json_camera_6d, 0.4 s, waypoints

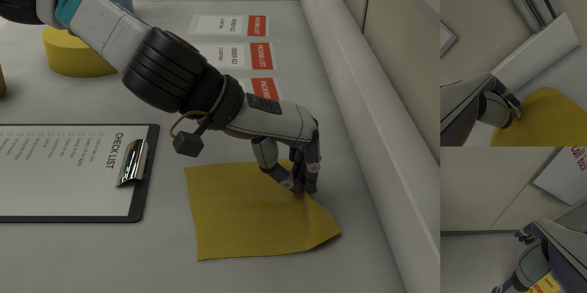R -298 127 265, 1 83 56, 70 40 -59, 93, tips 15 -10 122, 21 103 119, 4 105 123, -13 105 119, -28 101 98. L 98 47 638, 29 78 55, -95 28 11, 0, tips 17 -45 122, 21 -60 122, 4 -50 124, -12 -49 120, -28 -51 106. Camera 1307, -1 -83 -56
{"right": {"position": [-0.298, 0.127, 0.265], "rotation": [0.714, -0.395, 0.577, 0.700, 0.397, -0.594], "gripper": 0.093, "thumb": [0.015, -0.010, 0.122], "index": [0.021, 0.103, 0.119], "middle": [0.004, 0.105, 0.123], "ring": [-0.013, 0.105, 0.119], "little": [-0.028, 0.101, 0.098]}, "left": {"position": [0.098, 0.047, 0.638], "rotation": [0.070, 0.559, -0.826, -0.954, 0.281, 0.109], "gripper": 0.000, "thumb": [0.017, -0.045, 0.122], "index": [0.021, -0.060, 0.122], "middle": [0.004, -0.050, 0.124], "ring": [-0.012, -0.049, 0.120], "little": [-0.028, -0.051, 0.106]}}

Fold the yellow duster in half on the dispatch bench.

{"right": {"position": [-0.298, 0.127, 0.265], "rotation": [0.714, -0.396, 0.577, 0.700, 0.396, -0.595], "gripper": 0.093, "thumb": [0.015, -0.010, 0.122], "index": [0.021, 0.103, 0.119], "middle": [0.004, 0.105, 0.123], "ring": [-0.013, 0.105, 0.119], "little": [-0.028, 0.101, 0.098]}, "left": {"position": [0.064, 0.039, 0.629], "rotation": [0.070, 0.556, -0.828, -0.856, 0.460, 0.237], "gripper": 0.000, "thumb": [0.016, -0.053, 0.119], "index": [0.021, -0.057, 0.121], "middle": [0.005, -0.045, 0.122], "ring": [-0.012, -0.048, 0.120], "little": [-0.027, -0.052, 0.106]}}
